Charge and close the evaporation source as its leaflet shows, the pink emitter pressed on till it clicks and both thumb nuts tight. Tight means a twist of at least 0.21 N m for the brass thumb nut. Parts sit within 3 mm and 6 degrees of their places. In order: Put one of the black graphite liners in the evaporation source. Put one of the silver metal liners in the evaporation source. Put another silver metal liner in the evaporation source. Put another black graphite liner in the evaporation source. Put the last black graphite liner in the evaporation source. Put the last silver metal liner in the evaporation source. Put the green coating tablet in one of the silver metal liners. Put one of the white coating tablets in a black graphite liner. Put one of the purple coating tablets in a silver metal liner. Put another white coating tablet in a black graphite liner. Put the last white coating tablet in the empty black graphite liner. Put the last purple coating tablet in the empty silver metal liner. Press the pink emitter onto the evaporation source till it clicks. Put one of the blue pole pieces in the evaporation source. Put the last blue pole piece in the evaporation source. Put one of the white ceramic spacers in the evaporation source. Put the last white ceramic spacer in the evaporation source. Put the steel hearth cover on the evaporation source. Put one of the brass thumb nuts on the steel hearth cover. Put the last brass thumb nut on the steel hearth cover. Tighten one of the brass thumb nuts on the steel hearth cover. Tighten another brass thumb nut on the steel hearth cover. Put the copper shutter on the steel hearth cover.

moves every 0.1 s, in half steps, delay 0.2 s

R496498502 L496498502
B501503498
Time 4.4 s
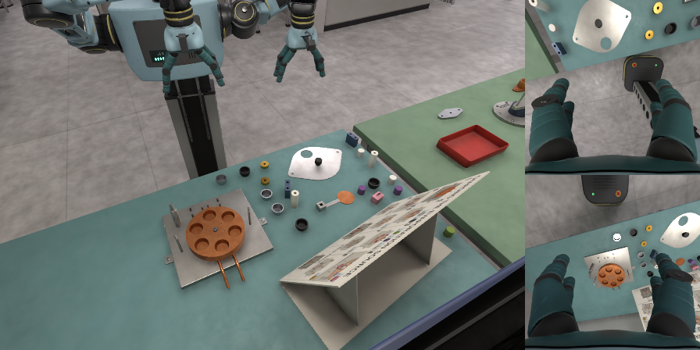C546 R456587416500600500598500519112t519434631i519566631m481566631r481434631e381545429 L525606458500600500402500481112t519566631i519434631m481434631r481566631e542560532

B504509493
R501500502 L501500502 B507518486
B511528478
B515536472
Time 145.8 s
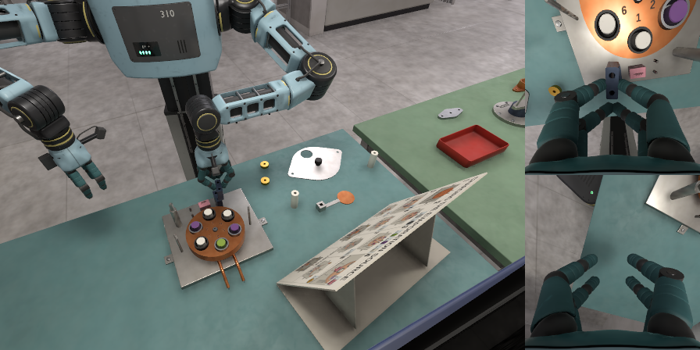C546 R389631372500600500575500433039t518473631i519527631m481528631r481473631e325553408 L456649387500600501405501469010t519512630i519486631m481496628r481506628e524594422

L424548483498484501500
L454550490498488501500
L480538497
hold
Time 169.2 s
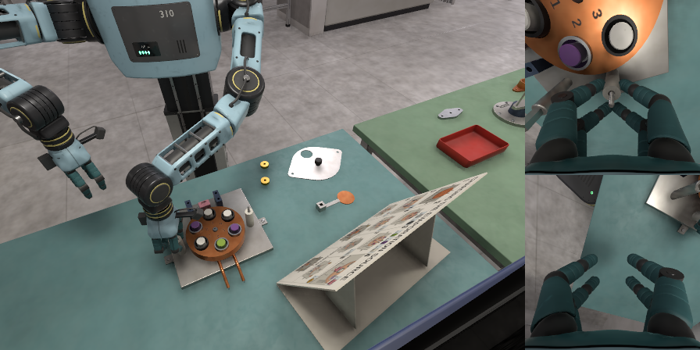C546 R389631372500600500575500433039t518473631i519527631m481528631r481473631e325553408 L439660347494600501510502401018t518516631i519482631m481493628r481508628e486591408

L529420526500498500500t500512500i500489500m500481503r500518503
L555416546500496500500m500484502r500515502
L584430567500492500500r500509501
L603454582502488499500
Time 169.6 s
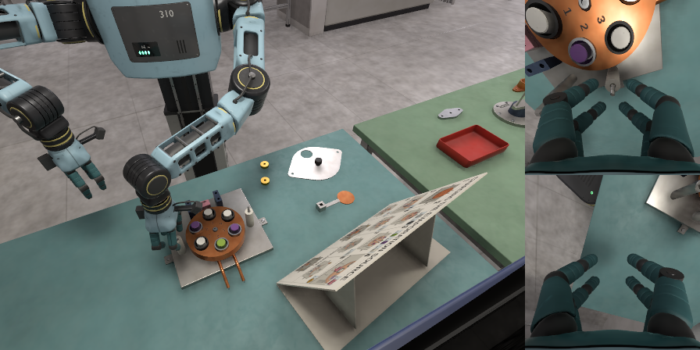C546 R389631372500600500575500433039t518473631i519527631m481528631r481473631e325553408 L442649350494600500511501401043t518530631i519470631m481475631r481525631e496589408

L612476591504486498500m500498500
L613492595504486498500
L614504597505486497500
L616510596505484497500m500499500
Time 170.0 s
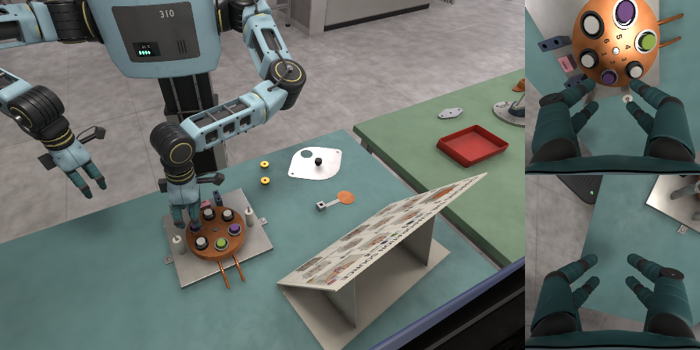C546 R389631372500600500575500433039t518473631i519527631m481528631r481473631e325553408 L457643361494600499517500401044t518530631i519470631m481471631r481529631e518589416

L616512596505484497500
L616514596503484496500
L614514597503484496500
L614514597503484496500
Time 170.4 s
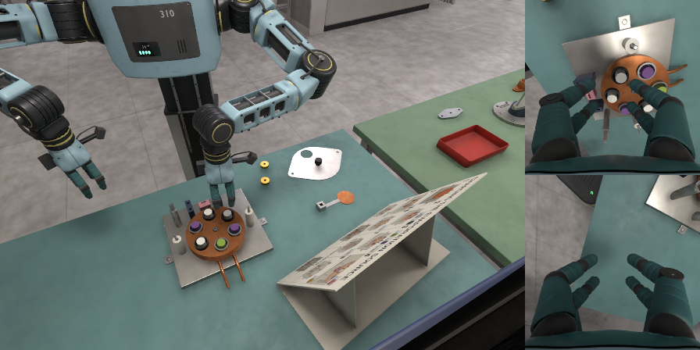C546 R389631372500600500575500433039t518473631i519527631m481528631r481473631e325553408 L475645376495600500525501403044t518530631i519470631m481470631r481529631e536589430

L614514597503484496500
L613514595503486496500
L613514595504486498500
L613514595504484498500
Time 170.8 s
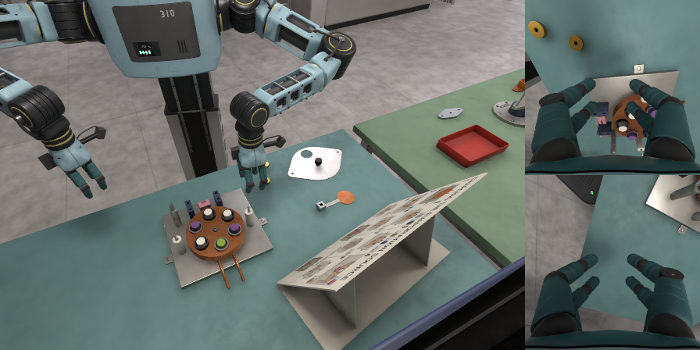C546 R389631372500600500575500433039t518473631i519527631m481528631r481473631e325553408 L496647393497600499535500406044t518530631i519470631m481470631r481529631e549583449

L613514595501484497500
L613516593501484497500
L613520593501484497500
L610526592501484497500
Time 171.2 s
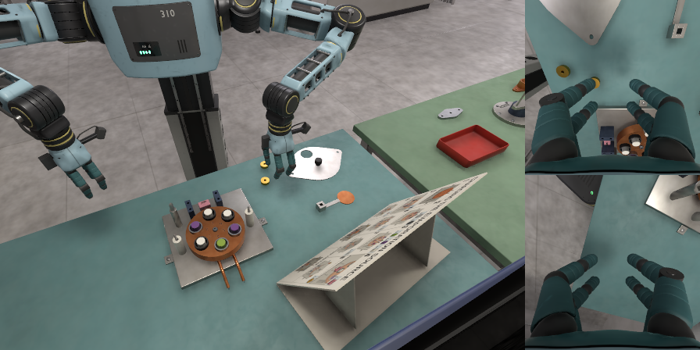C546 R389631372500600500575500433039t518473631i519527631m481528631r481473631e325553408 L512650406498600500542501409044t518530631i519470631m481470631r481529631e555571469

L606538589501486497500
L599550584501488497500
L578558566501492497500
L554560544501494497500
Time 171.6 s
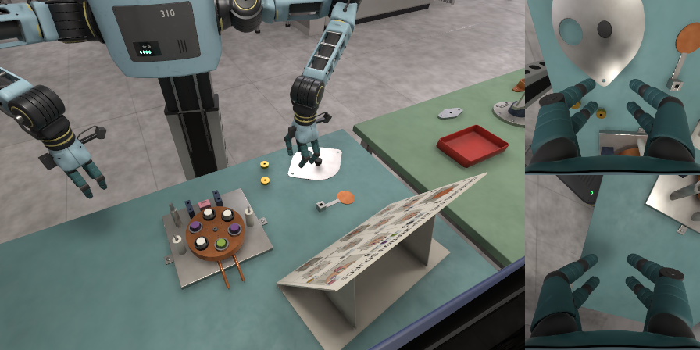C546 R389631373500600500575500433039t518473631i519527631m481528631r481473631e325553408 L532656422499600500550500413044t518530631i519470631m481470631r481529631e554559483

L529544526
hold
hold
hold
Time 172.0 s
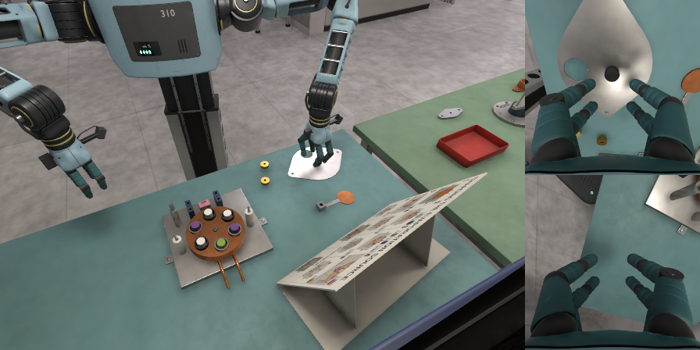C546 R390631372500600500575500433039t518473631i519527631m481528631r481473631e325553408 L538664428499600500552501415044t518530631i519470631m481470631r481529631e554559483

hold
hold
hold
hold
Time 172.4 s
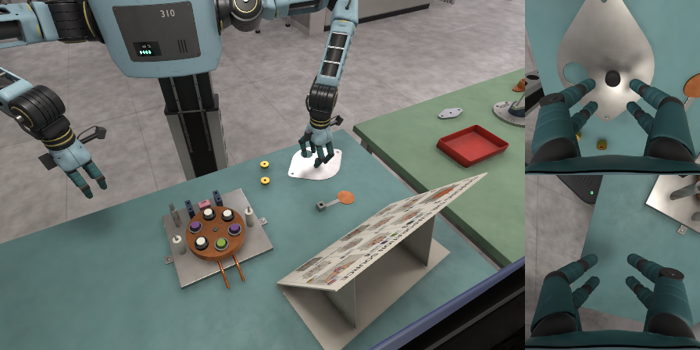C546 R390631372500600500575500433039t518473631i519527631m481528631r481473631e325553408 L539664428500600500552500415044t518530631i519470631m481470631r481529631e554559483

L496498500
hold
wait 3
L499524503t500488500i500512500m500511500r500489500
L497544504499500498500r500488500
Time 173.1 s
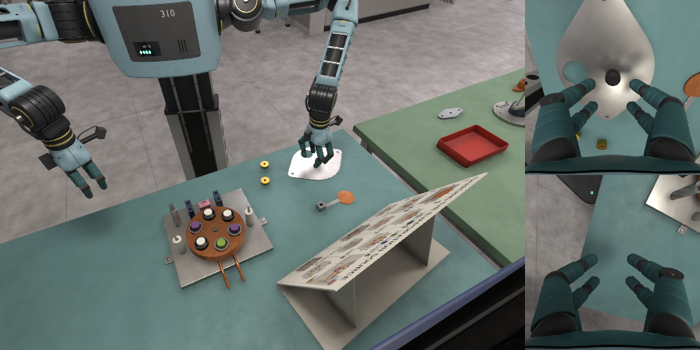C546 R389631372500600500575500433039t518473631i519527631m481528631r481473631e325553408 L538664428500600500552500415043t518530631i519470631m481471631r481529631e554559483

L497542504t500488500i500512500m500511500r500488500
Lt500498499i500504499m500503499r500497499
L499510503t500492497i500512496m500511496r500489496
Lt500485494i500522490m500521491r500479490
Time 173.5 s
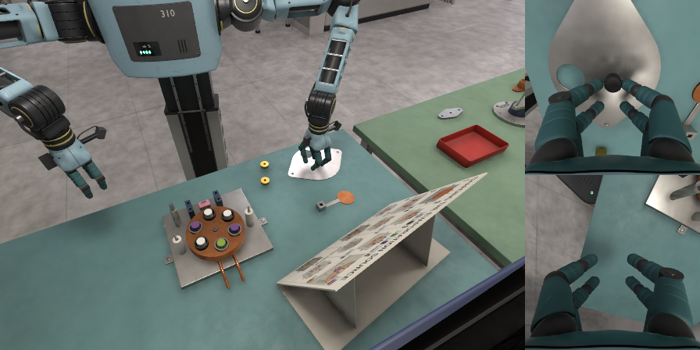C546 R390631372500600500575500433039t518473631i519527631m481528631r481473631e325553408 L538670428500600500552500415021t518519631i519481631m481481631r481518631e555562481

Lt500480491i500529485m500527486r500473486
Li500527486m500519490r500481490
Lt500479491i500529485m500516491r500484491
Lm500516492
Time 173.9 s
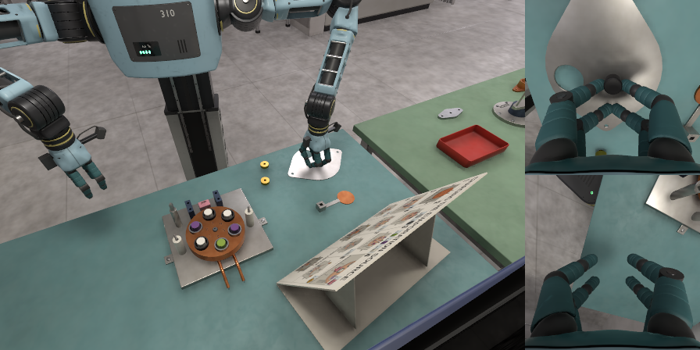C546 R389631372500600500575500433039t518473631i519527631m481528631r481473631e325553408 L538670428501600500552500415017t518517630i519484630m481494626r481505626e555562480

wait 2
L496480502
L495460498
L484434486500502500500
L468416472
L448410455t500482492i500531483m500516491r500484491
